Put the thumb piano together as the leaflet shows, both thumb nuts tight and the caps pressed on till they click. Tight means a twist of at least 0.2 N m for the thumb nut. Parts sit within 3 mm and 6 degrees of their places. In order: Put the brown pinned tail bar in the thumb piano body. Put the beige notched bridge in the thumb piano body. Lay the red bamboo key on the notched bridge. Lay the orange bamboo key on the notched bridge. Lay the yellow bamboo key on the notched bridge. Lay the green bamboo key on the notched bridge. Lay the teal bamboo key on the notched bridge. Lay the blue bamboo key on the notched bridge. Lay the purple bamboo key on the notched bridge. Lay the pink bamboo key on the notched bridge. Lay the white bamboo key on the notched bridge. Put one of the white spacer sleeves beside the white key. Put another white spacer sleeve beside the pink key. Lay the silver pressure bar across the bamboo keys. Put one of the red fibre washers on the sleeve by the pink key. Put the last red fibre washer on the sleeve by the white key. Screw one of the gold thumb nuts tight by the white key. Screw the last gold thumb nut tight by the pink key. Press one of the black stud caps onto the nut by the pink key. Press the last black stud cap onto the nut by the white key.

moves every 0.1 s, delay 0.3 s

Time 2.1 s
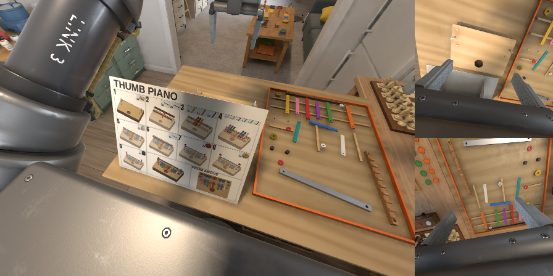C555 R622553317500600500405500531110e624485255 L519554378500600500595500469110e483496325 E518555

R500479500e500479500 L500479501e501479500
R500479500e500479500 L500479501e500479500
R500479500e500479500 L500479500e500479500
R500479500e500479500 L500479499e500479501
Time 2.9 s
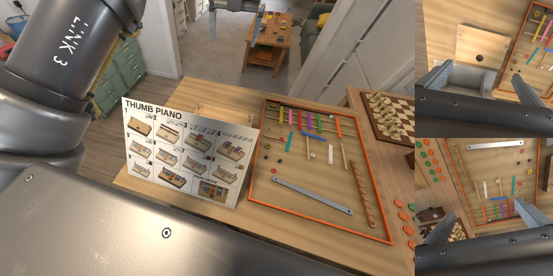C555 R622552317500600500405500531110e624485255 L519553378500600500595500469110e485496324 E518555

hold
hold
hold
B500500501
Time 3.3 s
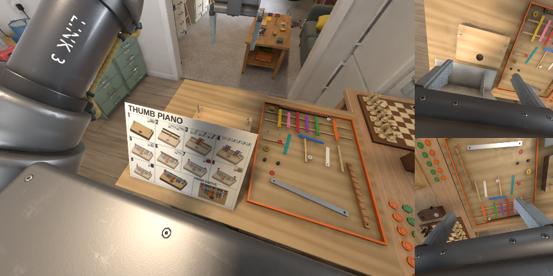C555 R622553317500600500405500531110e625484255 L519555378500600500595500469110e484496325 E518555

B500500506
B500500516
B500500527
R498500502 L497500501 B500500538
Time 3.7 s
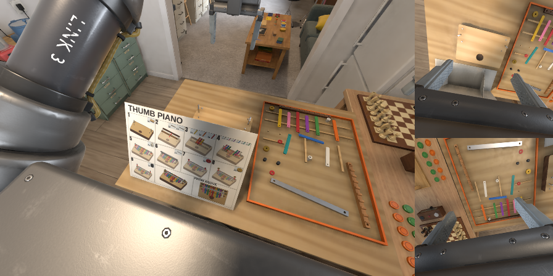C555 R622553317500600500405500531110e625484255 L519555379500600500595500469110e484496325 E518555

B500500547
B500500556
R498499500 B500500563
L499499500 B500500569
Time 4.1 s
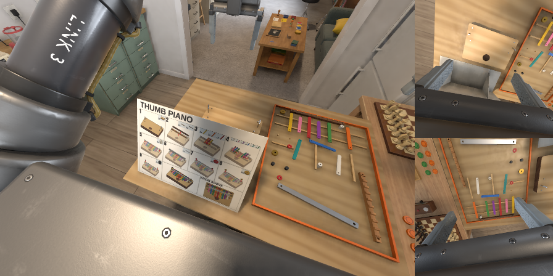C555 R622553317500600500405500531110e625484253 L518555379500600500595500469110e485496326 E518555

R499499500 B500500575
L498499500 B500500578
L498500500 B500500580
R499500500 B500500581
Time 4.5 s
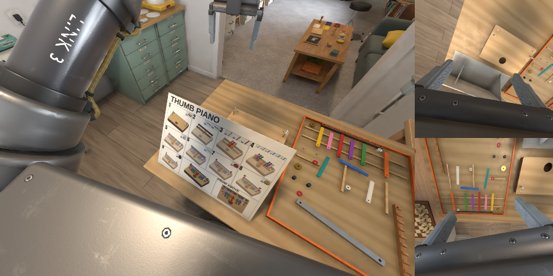C555 R622553317500600500405500531110e624484255 L518555379500600500595500469110e483495325 E518555

B500500580
B500500578
B500500573
B500500569
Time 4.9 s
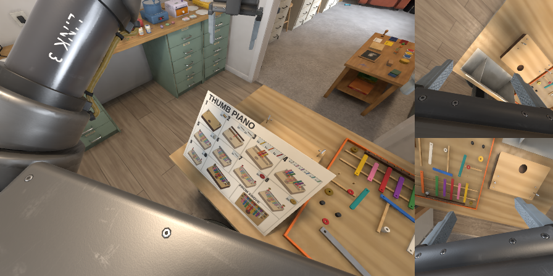C555 R622553317500600500405500531110e625484251 L518555379500600500595500469110e486495326 E518555

B500500561
B500500555
L501499499 B500500546
B500500535
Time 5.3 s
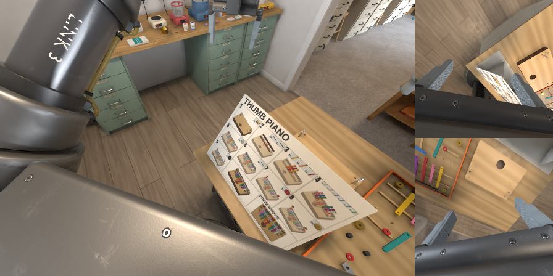C555 R622553317500600500405500531110e625484252 L518555379500600500595500469110e485495326 E518555

R501500498 L502499499 B500500525
B500500515
R502500498 L502500499
hold
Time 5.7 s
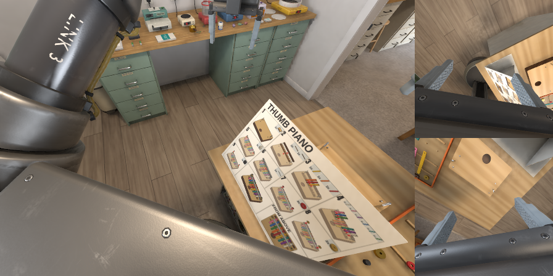C555 R622553317500600500405500531110e625484254 L518555379500600500595500469110e484495325 E518555

hold
hold
R499499500
hold
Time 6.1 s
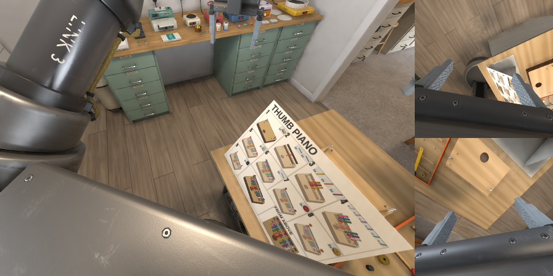C555 R622553317500600500405500531110e625484255 L519555379500600500595500469110e483496325 E518555

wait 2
E496499
E480499
E453498
E421497
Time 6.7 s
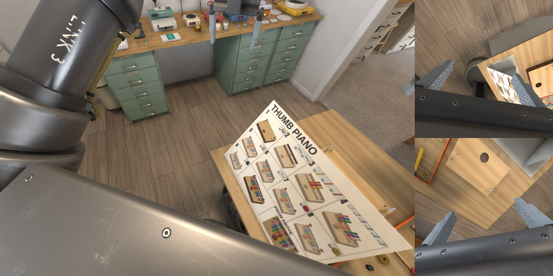C555 R622553317500600500405500531110e625484255 L519555379500600500595500469110e484496325 E518555

E391496
E366495
E349495
E341494
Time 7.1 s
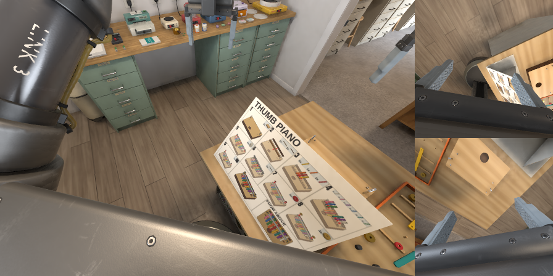C554 R607553335500600500401500516110e620484274 L495555380500600500599500484110e469496321 E509555

E343495
E353495
E373496
E401496
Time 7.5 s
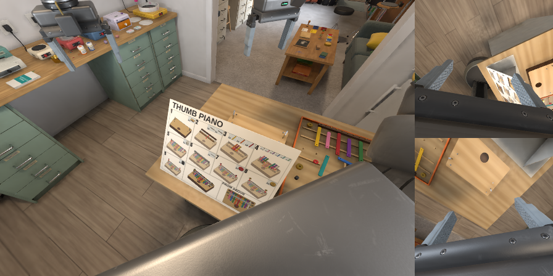C553 R530554378500600500410500457110e575485335 L413555351500600500590500543110e425496288 E474553

E434497
hold
hold
hold
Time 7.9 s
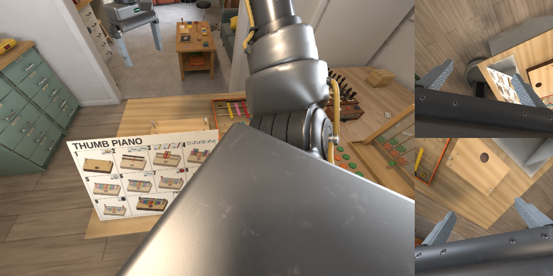C552 R446554371500600500448500414110e507485359 L363555283500600500552500586110e407496237 E441552

hold
hold
hold
hold
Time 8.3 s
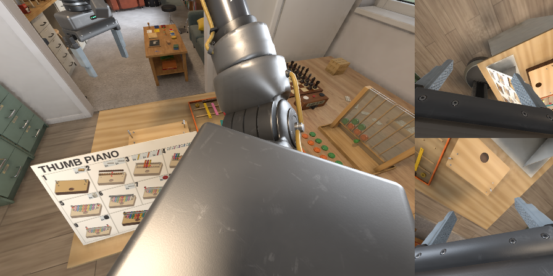C551 R429554363500600500459500409110e491485359 L358555266500600500541500591110e407497226 E434552

R504508503500498500500e505501503
R507518506500496500500e509503507
R512529509500494500500e512509514
R514536511500492500500e513516519
R516539512500491500500e514520521
R517540512500491500500e514525523
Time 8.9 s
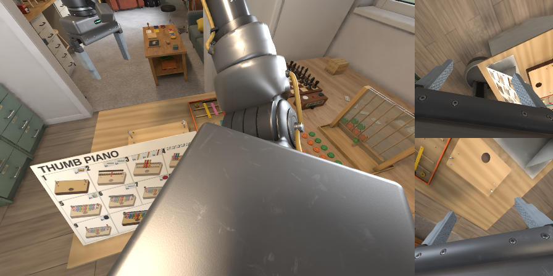C551 R431558364500600500462500408110e493486360 L358556266500600500541500591110e407497226 E434552

R517539512500491500500
R517539512500491500500
R517537512500491500500
R517538512500491500500
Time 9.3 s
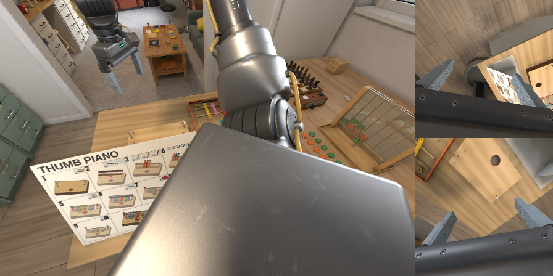C551 R436571368500600500472500404110e498494368 L358555266500600500541500591110e407497226 E434552

R516537512500491500500
R515538511500492501500e512529517
R515535510500492500500e512531516
R514530509500493500500e511526512
